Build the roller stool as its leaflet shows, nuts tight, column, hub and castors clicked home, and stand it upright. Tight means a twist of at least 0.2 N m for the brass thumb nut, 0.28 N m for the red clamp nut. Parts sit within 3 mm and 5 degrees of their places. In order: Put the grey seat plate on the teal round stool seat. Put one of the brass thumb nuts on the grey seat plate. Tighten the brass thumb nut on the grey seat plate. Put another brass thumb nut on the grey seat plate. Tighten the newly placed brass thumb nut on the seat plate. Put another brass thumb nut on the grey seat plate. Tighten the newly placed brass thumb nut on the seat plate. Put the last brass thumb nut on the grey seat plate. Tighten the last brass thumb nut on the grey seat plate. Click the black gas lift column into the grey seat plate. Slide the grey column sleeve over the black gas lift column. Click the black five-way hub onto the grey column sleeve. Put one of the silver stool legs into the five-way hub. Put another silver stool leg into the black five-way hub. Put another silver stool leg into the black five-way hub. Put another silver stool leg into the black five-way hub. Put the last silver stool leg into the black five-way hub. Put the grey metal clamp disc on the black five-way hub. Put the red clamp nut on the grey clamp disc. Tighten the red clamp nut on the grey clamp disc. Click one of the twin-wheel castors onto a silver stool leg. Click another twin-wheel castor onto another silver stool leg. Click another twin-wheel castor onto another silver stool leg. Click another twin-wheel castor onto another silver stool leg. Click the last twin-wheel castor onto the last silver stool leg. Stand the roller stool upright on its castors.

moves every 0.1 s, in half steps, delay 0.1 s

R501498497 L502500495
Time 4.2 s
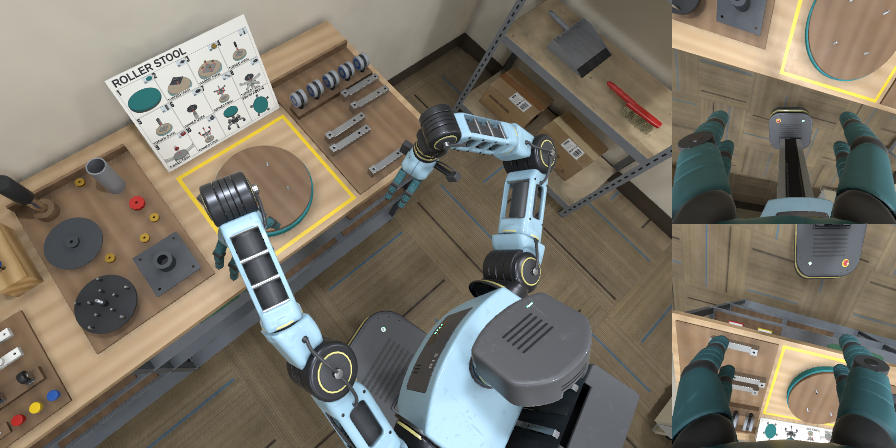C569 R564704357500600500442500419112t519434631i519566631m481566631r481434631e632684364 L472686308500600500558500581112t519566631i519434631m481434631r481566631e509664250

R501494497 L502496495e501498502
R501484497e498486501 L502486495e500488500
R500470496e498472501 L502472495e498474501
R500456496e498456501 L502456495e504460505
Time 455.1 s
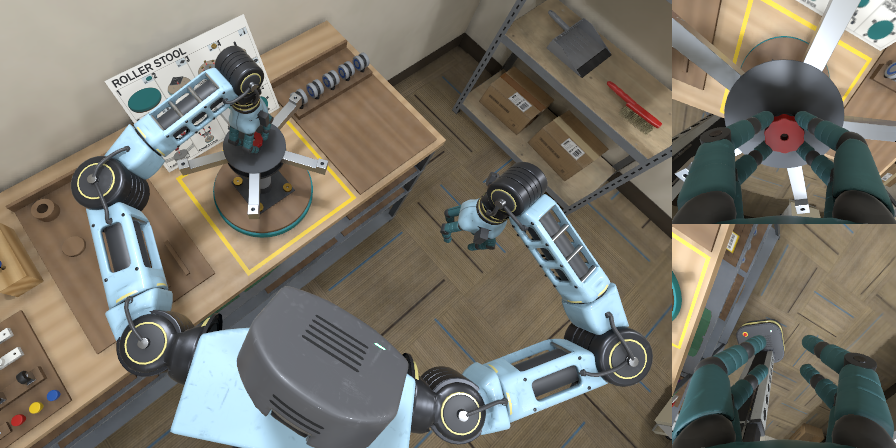C569 R584684316501600500595499469036t519474631i519526631m481526631r481474631e625653255 L468696377499600500556500583021t519519630i519482630m481481630r481521630e417655322

L502496495500656500500
L502496495500656500500
L502496495500656500500
L502496493500656500500
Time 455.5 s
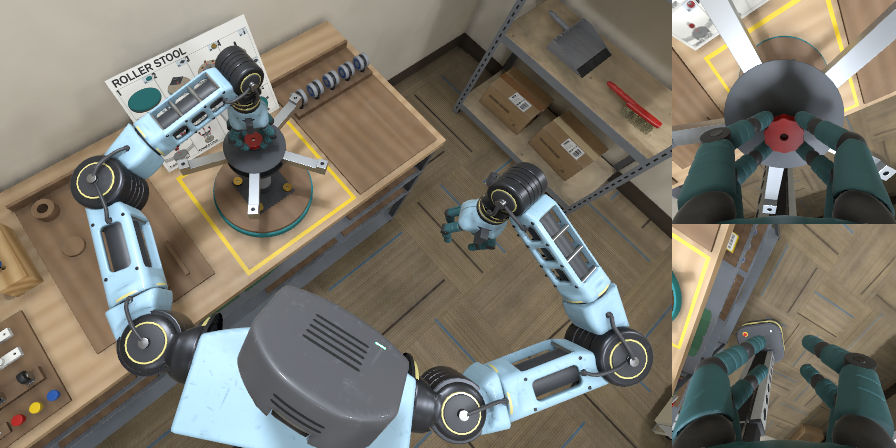C569 R584684316501600500595499469036t519474631i519526631m481526631r481474631e625653255 L469696377500600500600500497021t519519630i519481630m481480630r481520630e417655322

L502496493498656501500
L502496493499656503500i500512495
L502496493499656503500
L500496494500656500500
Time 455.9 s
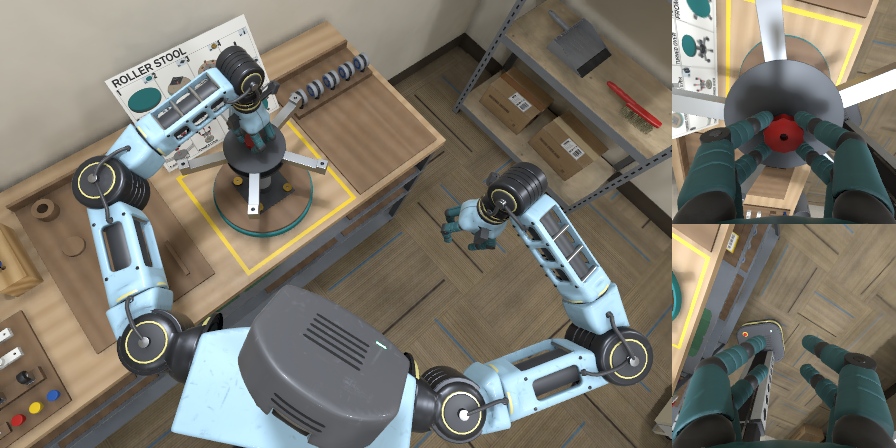C569 R585684316501600500595499469036t519474631i519526631m481526631r481474631e625653255 L469696377499600500568501427021t519518630i519481630m481480630r481520630e417655322

L500496494500656500500
L500496496498652501500t500495499i500512496r500489497
L500496496498584501500t500498500i500505499m500505499r500495499
L500496496500488500500t500501500i500499500m500499500r500501500
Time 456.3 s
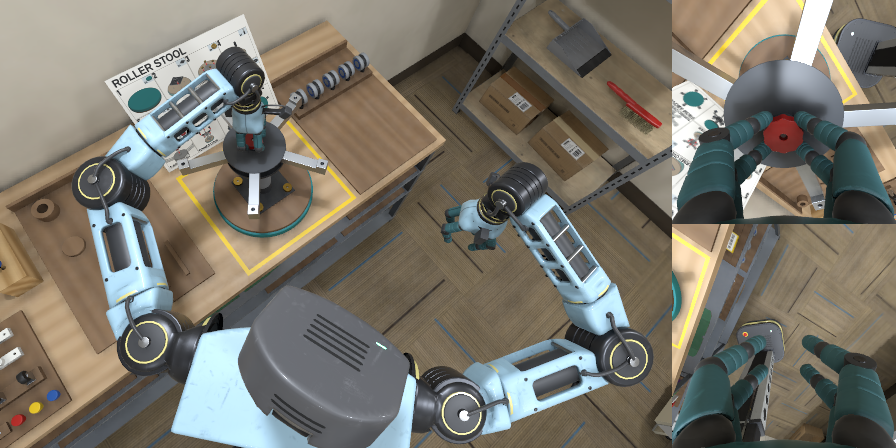C569 R585684315501600500595499469036t519474631i519526631m481526631r481474631e625653255 L469696377499600500484500401021t519518630i519480630m481479630r481520630e417656322

L500496496502408499500t500503500i500497500m500497500r500502500e503496501
L499498496502366499500t500504500i500496500m500496500r500504500
L499498498502352499500t500509500i500492500m500493500r500509500
L497500499502348499500i500491500m500493500r500509500
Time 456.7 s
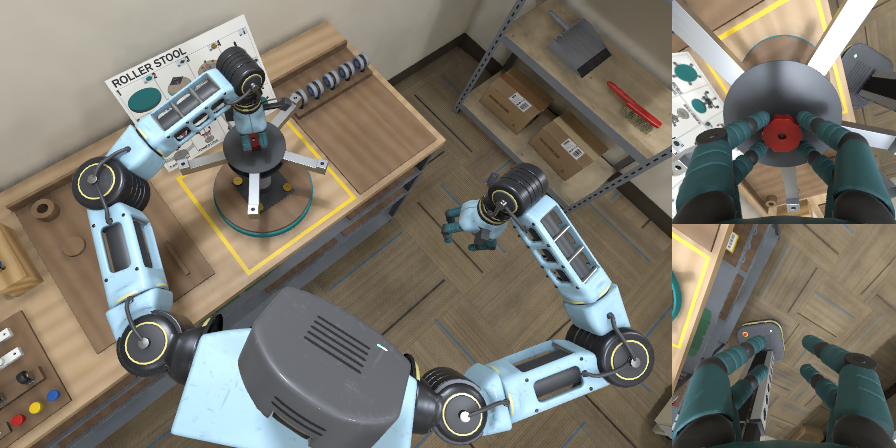C569 R585684315501600500595499469036t519474631i519526631m481526631r481474631e625653255 L469696376499600500535501406029t519522630i519477631m481474631r481523631e417656322

L497500499502348499500t500506501i500492500m500496500r500506500
L497500499501348497500i500497500m500499500
L499500498501348497500e503496501
L499498496501348497500t500501500
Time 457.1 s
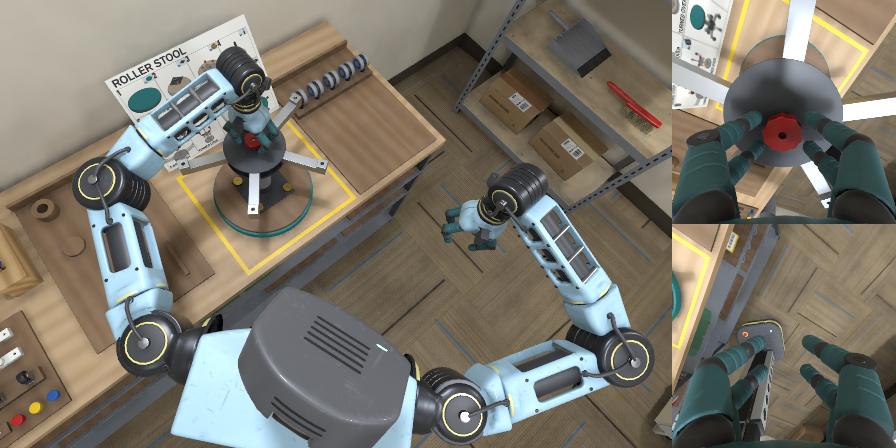C569 R585684315501600500595499469036t519474631i519526631m481526631r481474631e625653255 L469696376500600500598501478044t519529631i519469631m481470631r481530631e417656322

L499498496500348500500
L499498496500348500500
L499500498500348500500
L499500498502348499500
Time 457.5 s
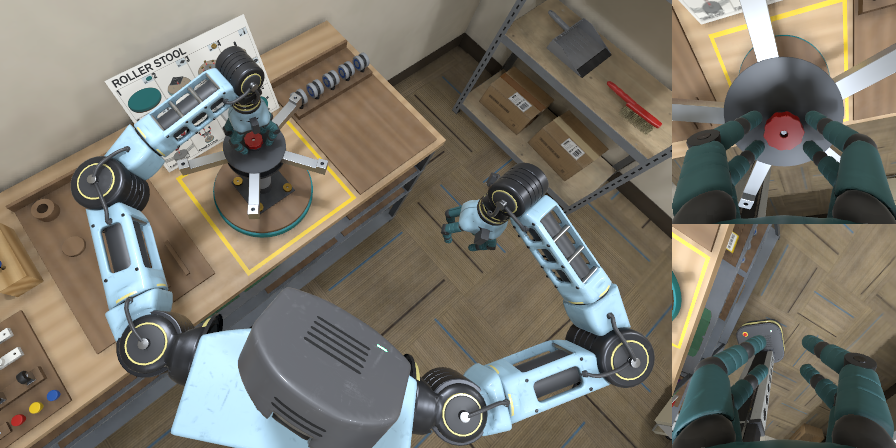C569 R585684315501600500595499469036t519474631i519526631m481526631r481474631e625653255 L469696376499600500585500552044t519530631i519470631m481470631r481530631e417655322

L499500498502348499500
L499498498502348499500
L499498498500348500500e504496500
L499498498500348500500
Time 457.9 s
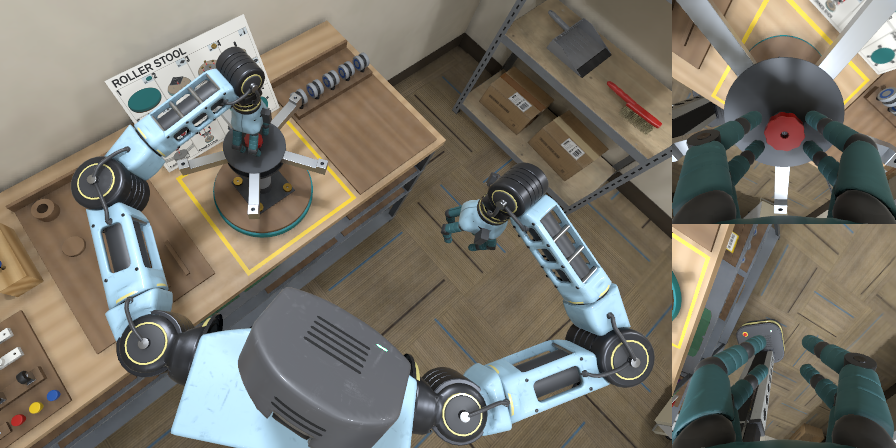C569 R585684315501600500595499469036t519474631i519526631m481526631r481474631e625653255 L469696376499600501502499600044t519530631i519470631m481470631r481530631e417655322

L499498498500348500500
L499500496501350497500
L499500496501350497500
L499500496502348499500t500498500i500502500m500502500r500498500
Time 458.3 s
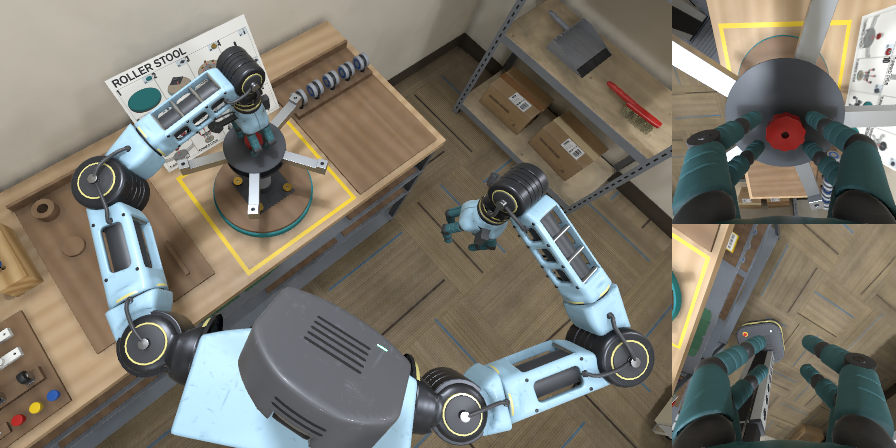C569 R585684315501600500595499469036t519474631i519526631m481526631r481474631e625653255 L469696376499600501432499573044t519530631i519470631m481470631r481530631e417655322

L499498498500348500500t500488500i500511500m500512500r500489500
L499498498500350500500e504494500
L499498498499384498500t500489500i500511500m500512500r500489500
L499500496501430497500t500501500i500504500m500502500r500502500
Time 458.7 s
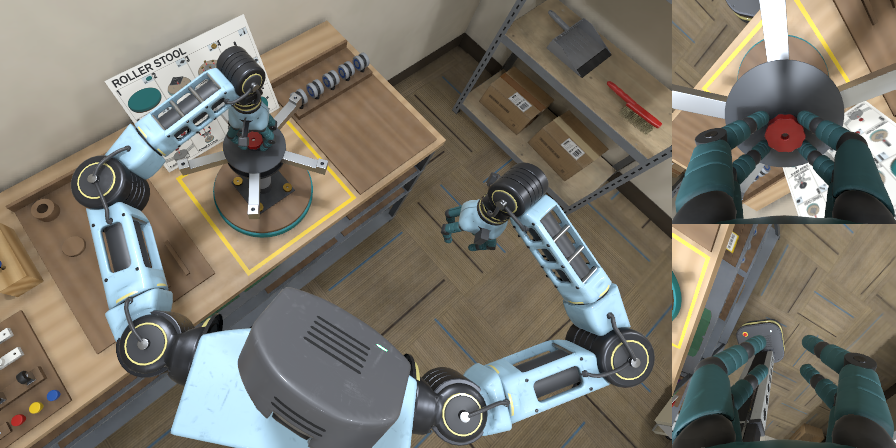C569 R585684315501600500595499469036t519474631i519526631m481526631r481474631e625653255 L469696377499600500400499495026t519520631i519478631m481479631r481523631e417655322

Lt499498499i500501500m500502499r500499499
Lt499494498i500505498m500507497r500493498
Lt500491497i500509497m500512496r500488497
L499498498i500509497
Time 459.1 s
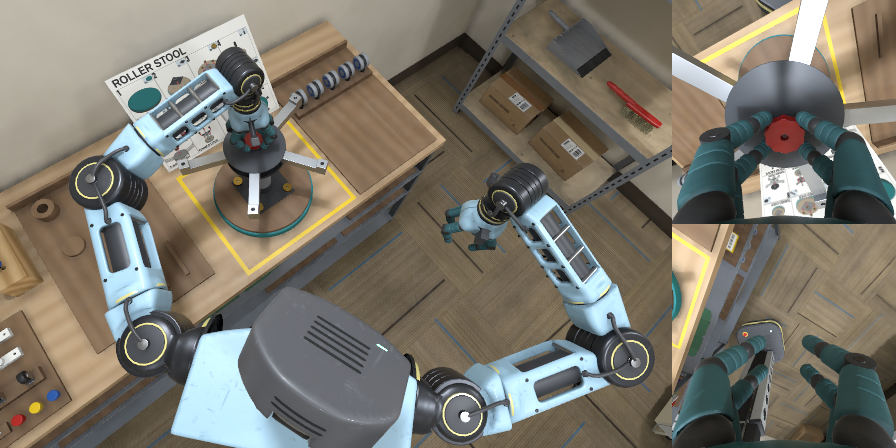C569 R585684315501600500595499469036t519474631i519526631m481526631r481474631e625653255 L469696376500600501403500475021t519518631i519481630m481480631r481521631e416654321

L499498498500510500500
L499498498500536500500t500494498
L499498498498564501500m500512496
L499498498498582501500i500509497r500489497
L501498497500588500500i500510497m500513496
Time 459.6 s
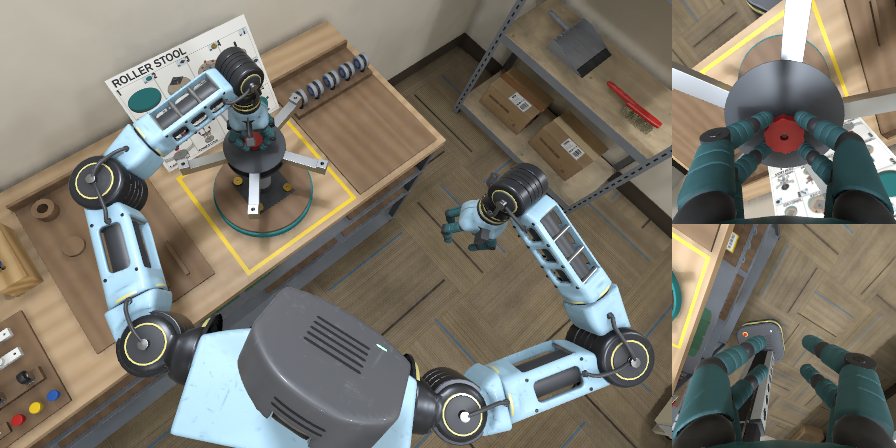C569 R585684315501600500595499469036t519474631i519526631m481526631r481474631e625653255 L469696376500600500400500491021t519518630i519481630m481480631r481521631e417654321

L501498497500590500500t499492498i500511497m500514496r500487496
L501498497501590502500t499491497i500513496m500515495r500485495
L501498497501592502500
L501498497500592500500
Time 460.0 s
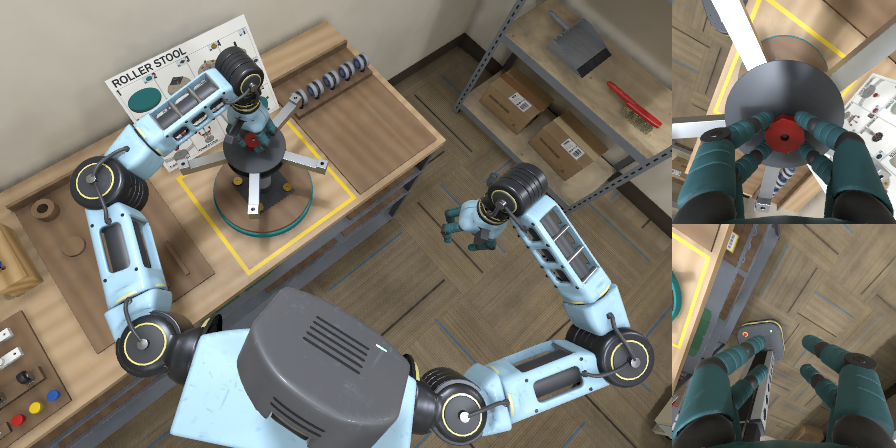C569 R584684315501600500595499469036t519474631i519526631m481526631r481474631e625653255 L469696376499600500412499548020t519518631i519482630m481481631r481521631e417655322

L501498497500592500500i500512496
L501498497500590500500
L501498497501590502500
L501498497501590502500
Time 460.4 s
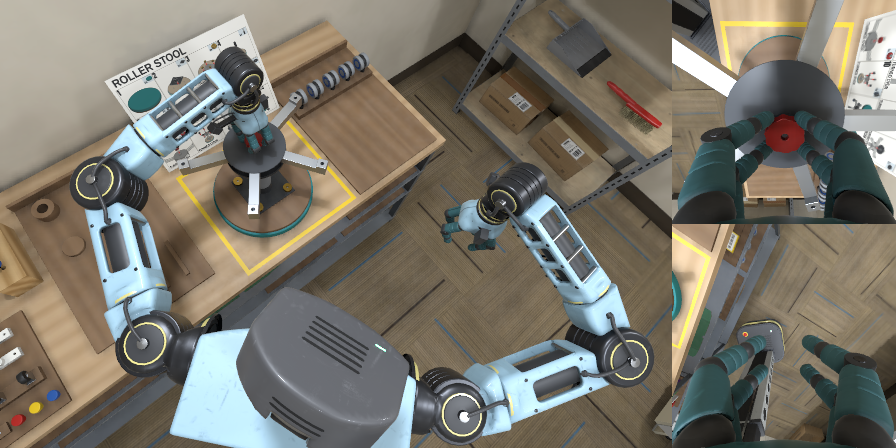C569 R584684315501600500595499469036t519474631i519526631m481526631r481474631e625653255 L468696376500600500443500582020t519518631i519482630m481481631r481521631e417655322

L501498497501592502500
L503496497500592500500
L503496497498592501500
L503496497500592500500
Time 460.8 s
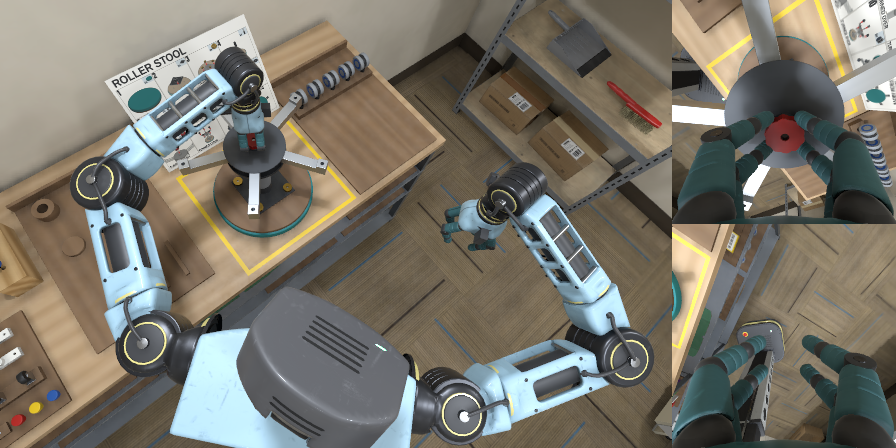C569 R584684315501600500595499469036t519474631i519526631m481526631r481474631e625653255 L468696376500600500499500600020t519518631i519482630m481481631r481521631e417655322

L503496497500592500500
L503496497500590500500
L503496497501590502500
L505496496501592502500e504494500
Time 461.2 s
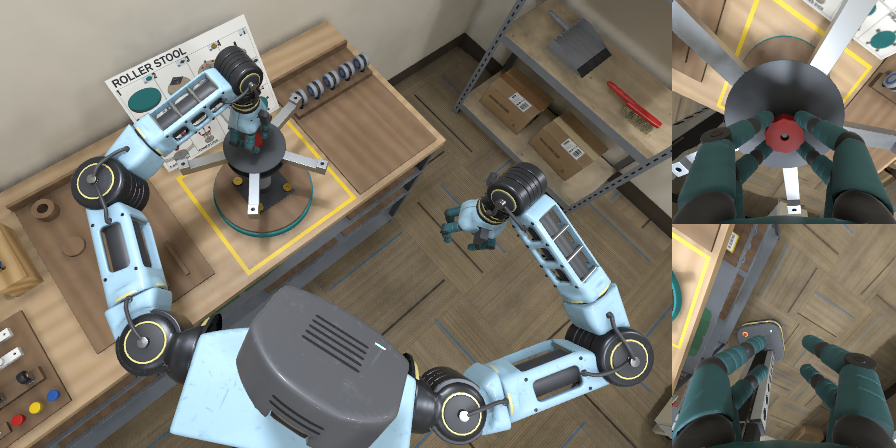C569 R584684315501600500595499469036t519474631i519526631m481526631r481474631e625653255 L468696377500600500544500590020t519518631i519482631m481481631r481521631e417656322

L504496494500592500500
L504496494500592500500
L502496495500592500500
L504496494500592500500
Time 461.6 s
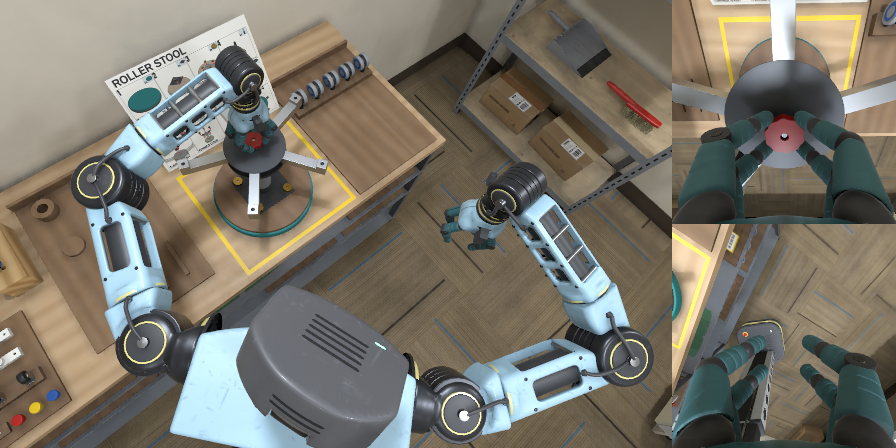C569 R584684316501600500595499469036t519474631i519526631m481526631r481474631e625653255 L468696377499600500587501550020t519518630i519481631m481481631r481521631e417655322

L504496494500592500500
L502496495500586500500
L502496495500570500500t499493498i500514495r500485495
L500498496500484500500
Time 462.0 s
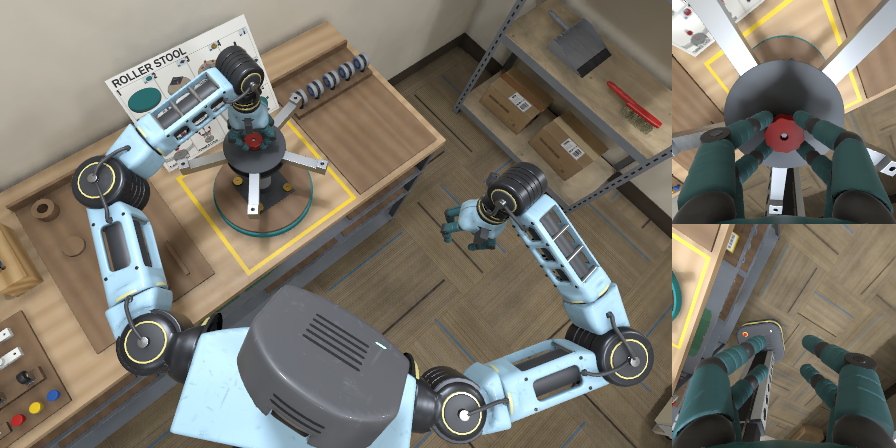C569 R584684316501600500595499469036t519474631i519526631m481526631r481474631e625653255 L469696377499600500600501501019t520516630i519481631m481481631r481521631e417655322

hold
hold
hold
hold
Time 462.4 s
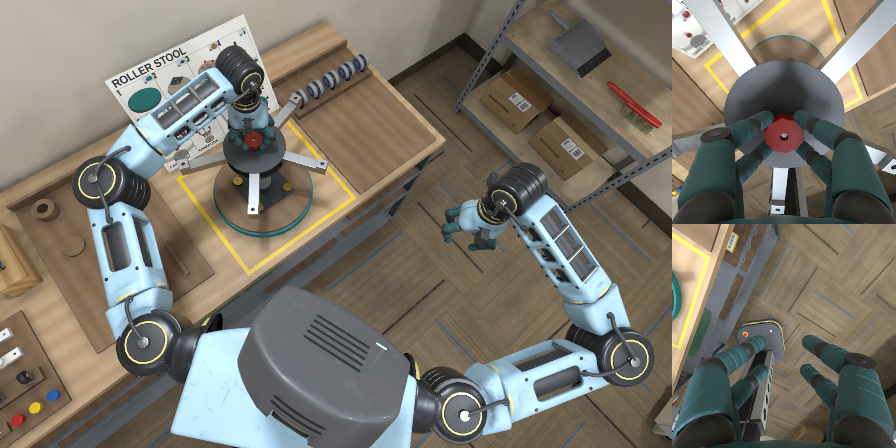C569 R585684315501600500595499469036t519474631i519526631m481526631r481474631e625653255 L468696377499600500599501512020t519517631i519481631m481481631r481520631e417655322

Lt499489496i500518492m500521492r500481493
Lt499482492i500528486m500531485r500471486
L500498496500500500500t499480491i500530484m500533483r500469484
L500498496500512500500i500530484r500469484
L500496496500524500500
L500496496500532500500m500532483
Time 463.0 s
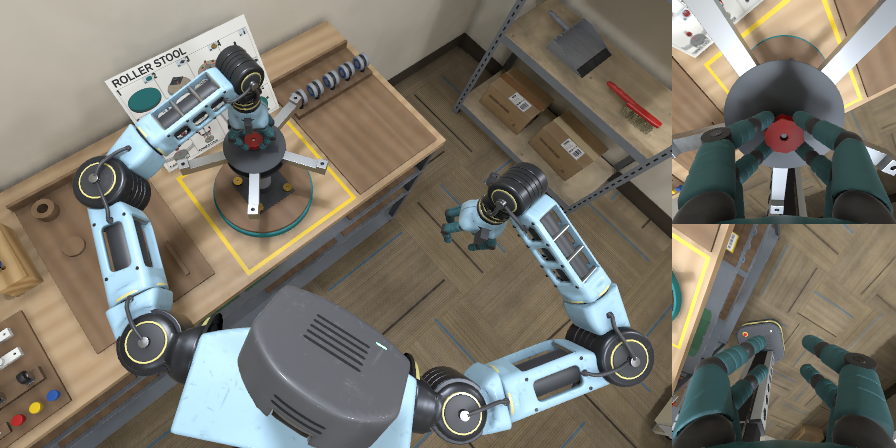C569 R585684315501600500595499469036t519474631i519526631m481526631r481474631e625653255 L469696377499600500600501508018t519516630i519482630m481481631r481520630e417656322

L500496496502536499500
L500496496502538499500
L500496496502536499500
L499498498500492500500
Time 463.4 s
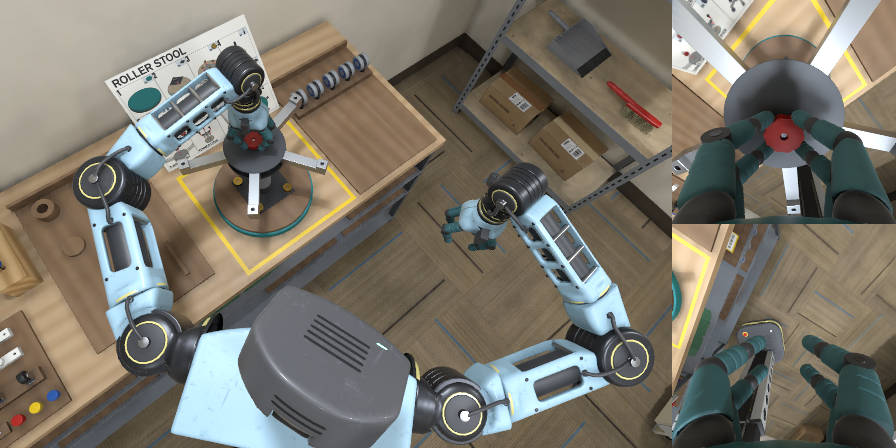C569 R584684315501600500595499469036t519474631i519526631m481526631r481474631e625653255 L468696377499600500599501488017t521515630i519482630m481483630r481519630e417656322

hold
L501498497
hold
hold
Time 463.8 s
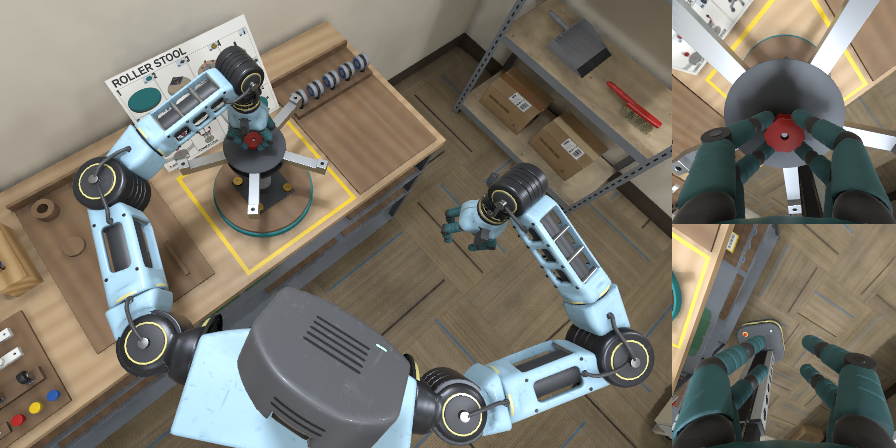C569 R585684315501600500595499469036t519474631i519526631m481526631r481474631e625653255 L468696377499600500600501494017t521515630i519482630m481483630r481519630e417656322

Lt499489496i501519492m501519492r501481492
Lt500498499i500503499m500503499r500497499
Lt500502500i500498500m500498500r500502500
Lt499504500i500497500m500497500r500504500
Lt499509500i500493500m500492500r500508500
Lt499514501i500489500m500488500r500512500
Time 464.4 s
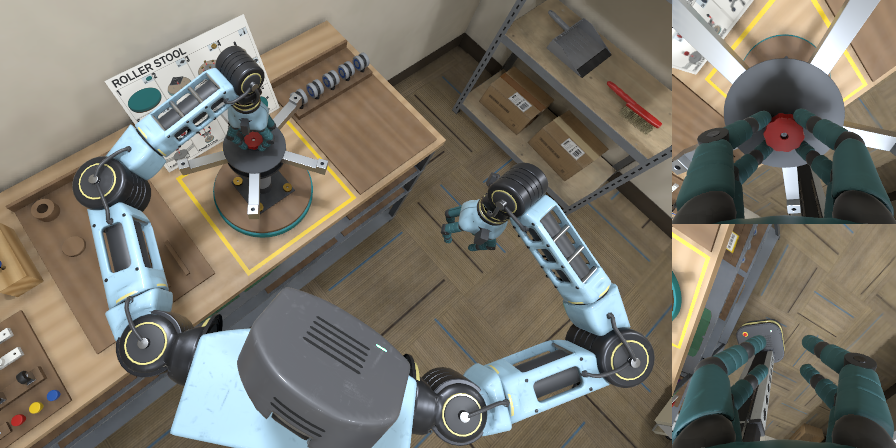C569 R585684315501600500595499469036t519474631i519526631m481526631r481474631e625653255 L469696377499600500600501494025t521519630i519478631m481479631r481522630e417656322

Lt498512501i500489500m500487500r500509501
Lt498506501i500495500m500493500r500504501
Lm500499500
Lt499499500i500501500r500499500
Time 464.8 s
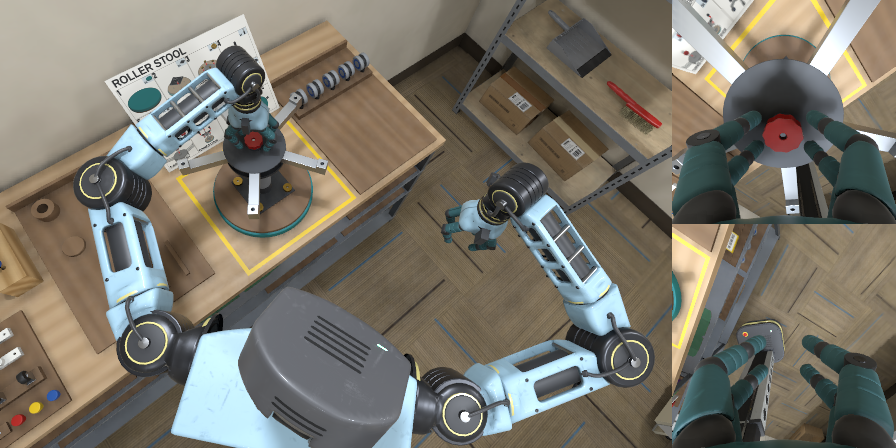C569 R585684315501600500595499469036t519474631i519526631m481526631r481474631e625653255 L469696377499600500600501494047t519531631i519468631m481468631r481531631e417656322

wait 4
L497484497
L494470491
L483458468500502500500
L469456439500504500500
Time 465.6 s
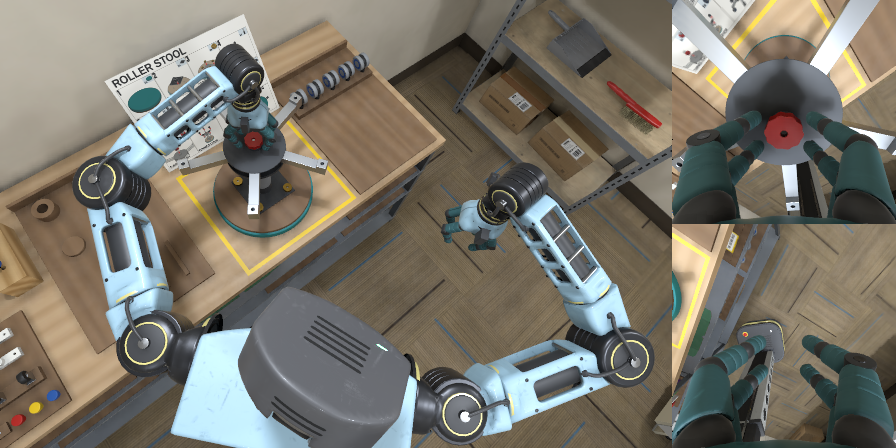C569 R585684315501600500595499469036t519474631i519526631m481526631r481474631e625653255 L468693376499600500600501494045t518530631i519469631m481469631r481531631e416654321

L454462406500506500500
L441470384499508498500
L436476370499508498500
L433478369497508499500
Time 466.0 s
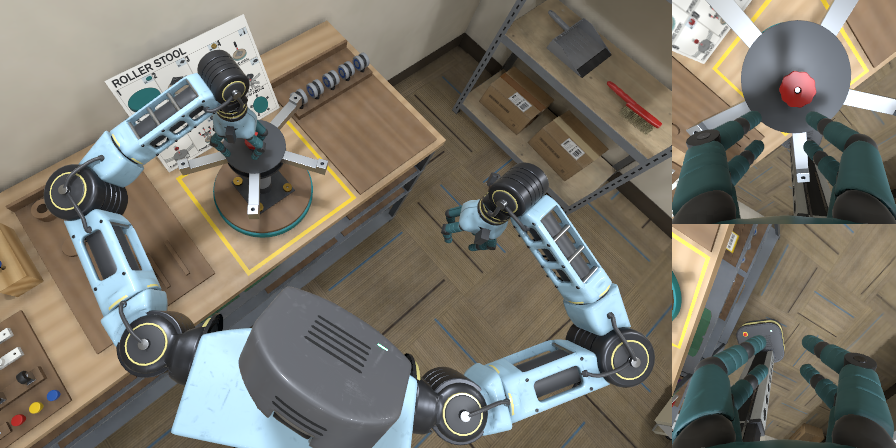C569 R585684315501600500595499469036t519474631i519526631m481526631r481474631e625653255 L463688364500600501600500491045t518530631i519469631m481469631r481531631e406654316

L443484387
L455490414496506501500
L473496448
L488500475
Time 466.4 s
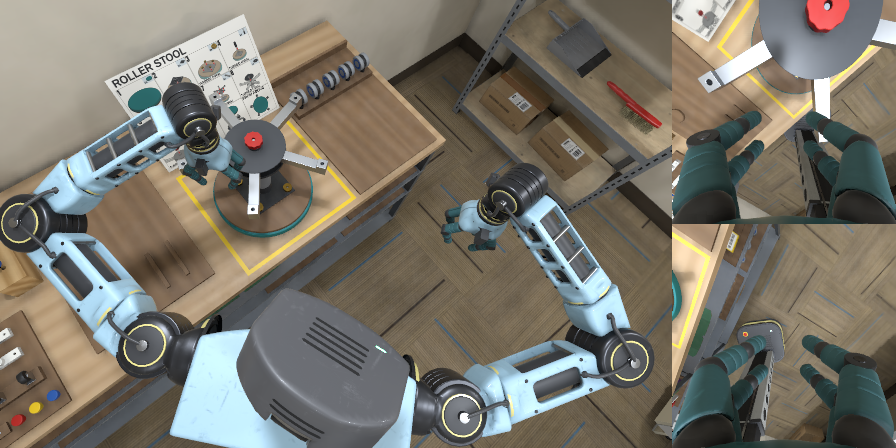C569 R584684315501600500595499469036t519474631i519526631m481526631r481474631e625653255 L452685344500600502599500487045t518530631i519469631m481469631r481531631e392655303

hold
hold
hold
hold
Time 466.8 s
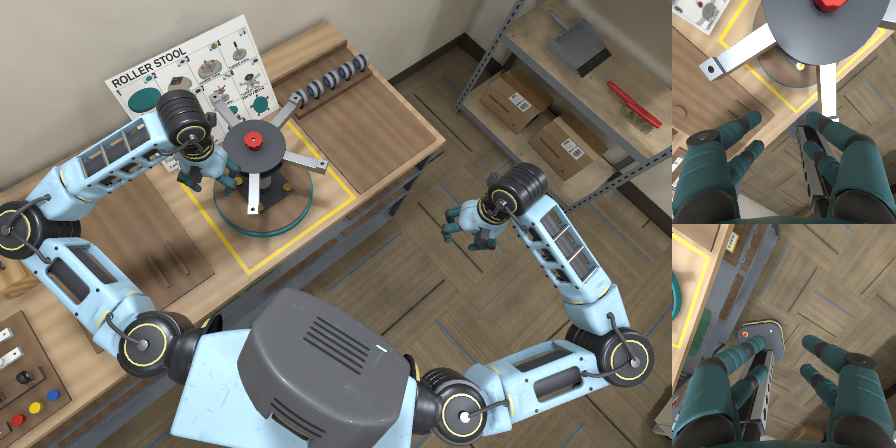C569 R585684315501600500595499469036t519474631i519526631m481526631r481474631e625653255 L452685342500600500599500486045t518530631i519469631m481469631r481531631e391655302

B500499502
B501496507
B501493514
B502489521
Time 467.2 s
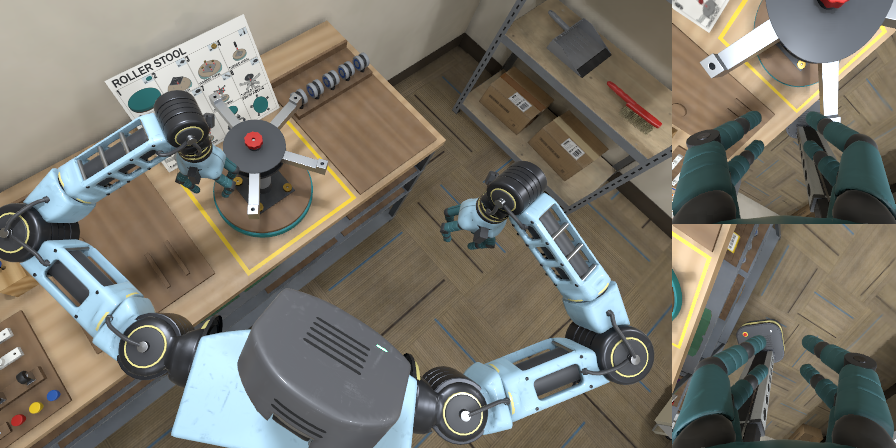C569 R584684316501600500595499470036t519474631i519526631m481526631r481474631e625653256 L451685341500600500599500488045t518530631i519469631m481469631r481531631e391655302

B503484528
B504480536
B504477543
B505474549
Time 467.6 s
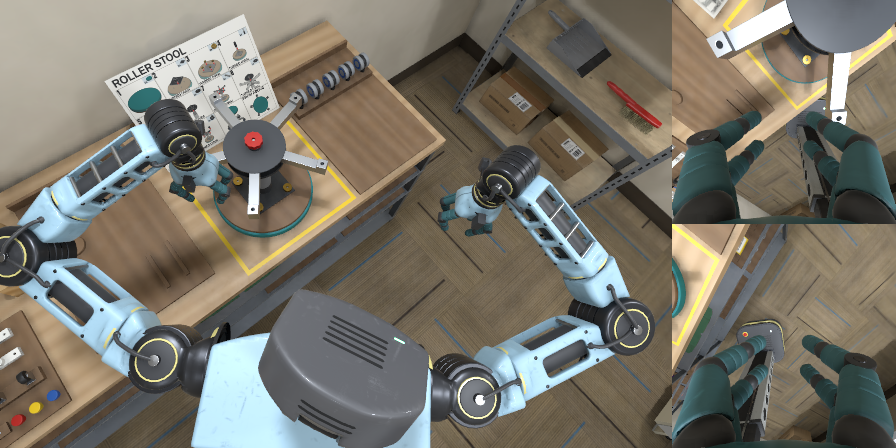C569 R583684326501600500598499481036t519474631i519526631m481526631r481474631e631653271 L447685335500600500600500499045t518530631i519469631m481469631r481531631e393655288

B506471554
B507469560
B507466565
B508463569
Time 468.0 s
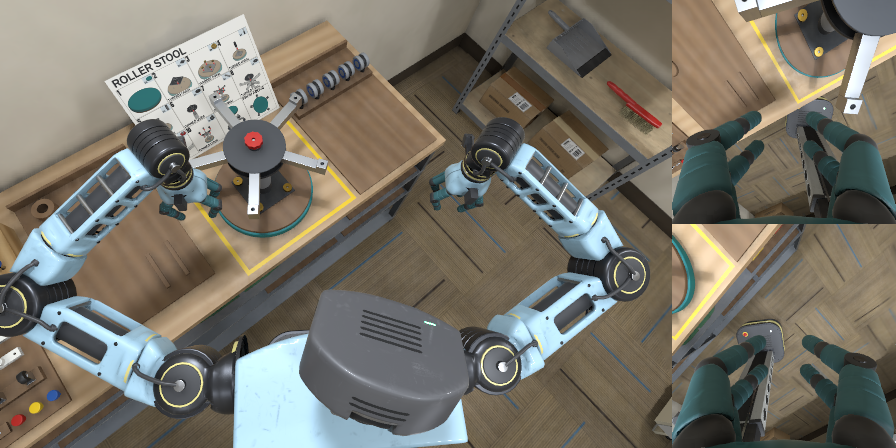C569 R579684338501600500600499496036t519474631i519526631m481526631r481474631e634653288 L444685326500600500599500515045t518530631i519469631m481469631r481531631e396655274

B509461573
B509460576
B509458579
B510457581
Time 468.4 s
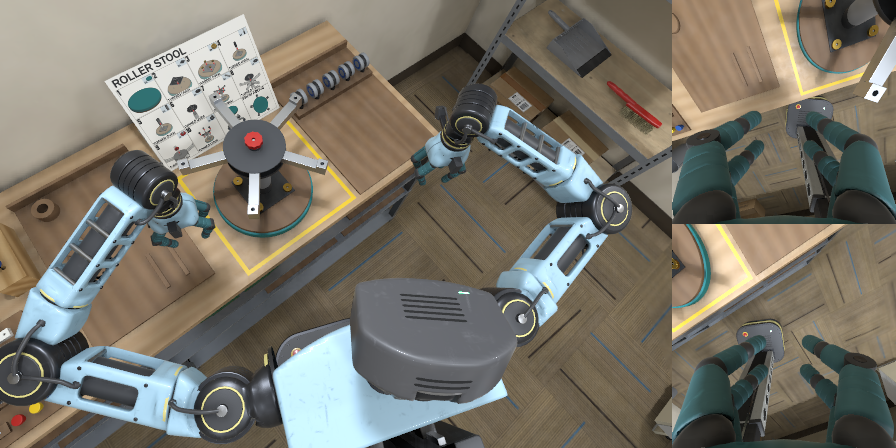C569 R569684357501600500598499522036t519474631i519526631m481526631r481474631e634653326 L441685311500600500592500539045t518530631i519469631m481469631r481531631e410655246

B511456582
B511456583
B510456583
B510457582
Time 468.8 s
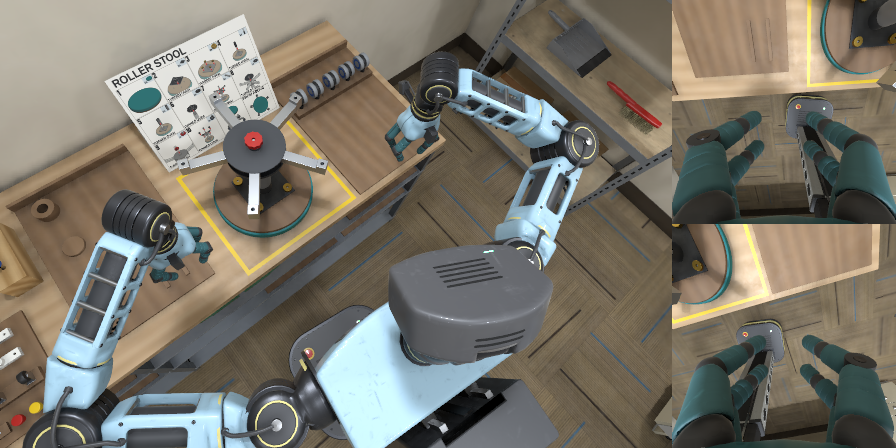C569 R554684372501600500589499546036t519474631i519526631m481526631r481474631e625653359 L442685296500600500579500561045t518530631i519469631m481469631r481531631e428655225

B510458581
B509459579
B509460576
B509461572
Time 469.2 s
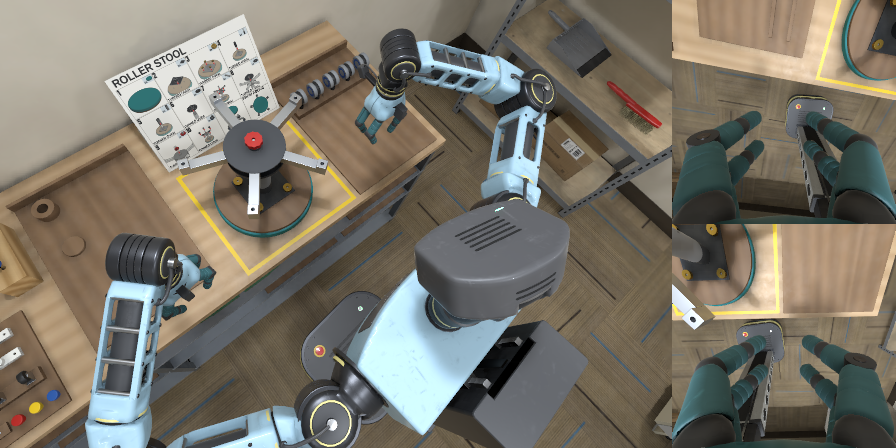C569 R537684383501600501575499566036t519474631i519526631m481526631r481474631e609653387 L447685281500600500562500579045t518530631i519469631m481469631r481531631e450655209

B508464568
B507466564
B507469559
B506472553
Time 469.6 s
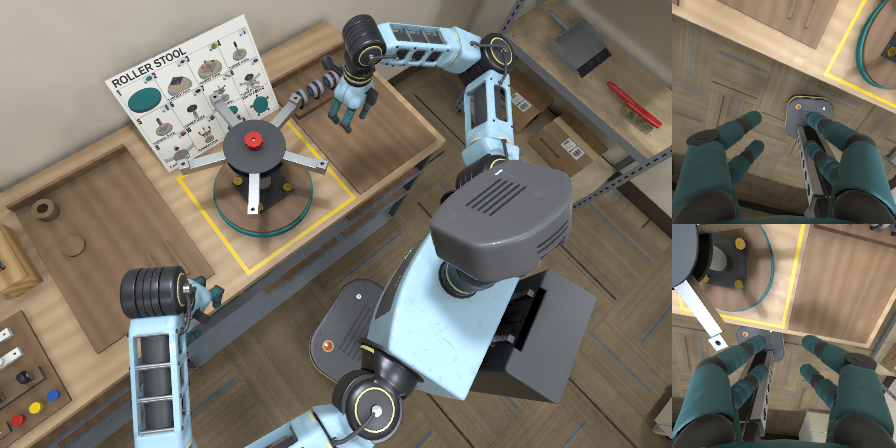C569 R522684388500600501561499580036t519474631i519526631m481526631r481474631e591653407 L453685271500600500545500589045t518530631i519469631m481469631r481531631e471655201

B505475547
B504478541
B503482534
B503485527
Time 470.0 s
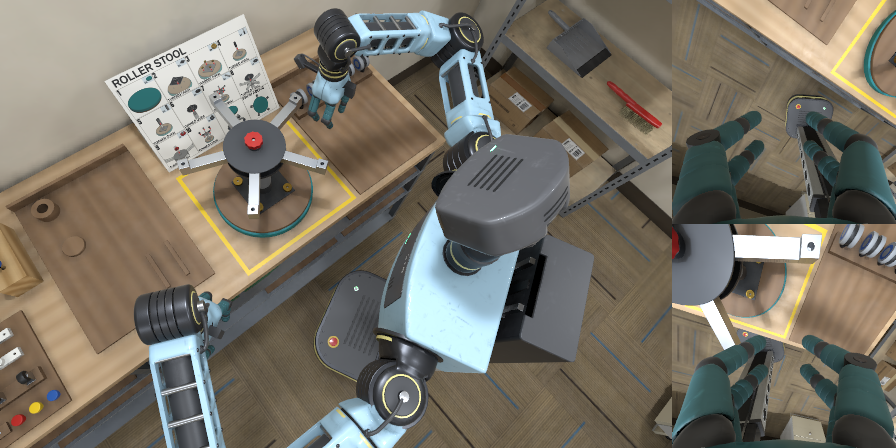C569 R511684390500600501550499587036t519474631i519526631m481526631r481474631e578653417 L458685265500600500533500594045t518530631i519469631m481469631r481531631e485655198

B502489520
B501493513
hold
hold
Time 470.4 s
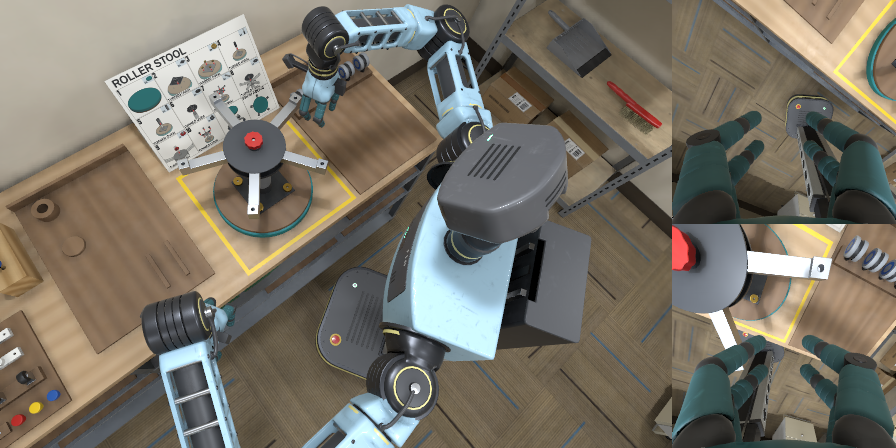C569 R507684391500600501546499589036t519474631i519526631m481526631r481474631e574653420 L460685264500600500529500596045t518530631i519469631m481469631r481531631e489655197

hold
hold
hold
hold
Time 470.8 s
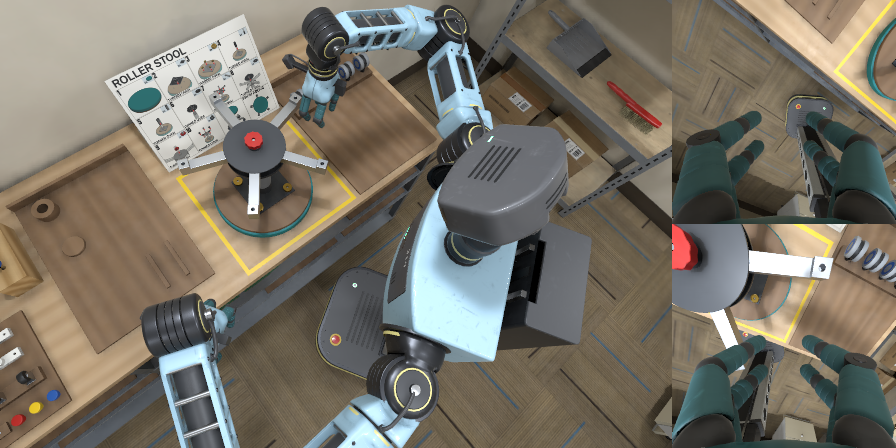C569 R507684390500600501546499589036t519474631i519526631m481526631r481474631e573653420 L460685263500600500529500596045t518530631i519469631m481469631r481531631e489655197

R506506510500512500500t500495500i500505500m500505500r500495500
R509512522499526498500
R515526548496550495500
R520536572493574494500
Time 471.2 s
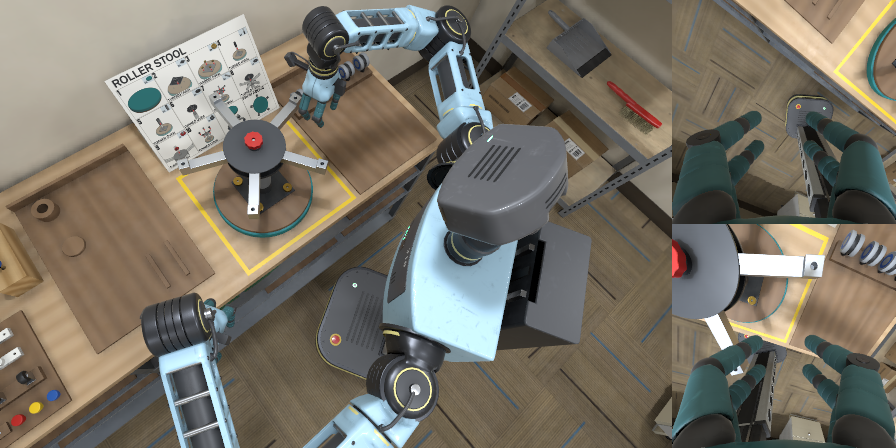C569 R508686393501600500554499584044t519470631i519530631m481530631r481470631e575653421 L460685263500600500529500596045t518530631i519469631m481469631r481531631e489655197

R525546589493592494500
R530552598493602494500
R532556602491606495500
R532556603490608497500
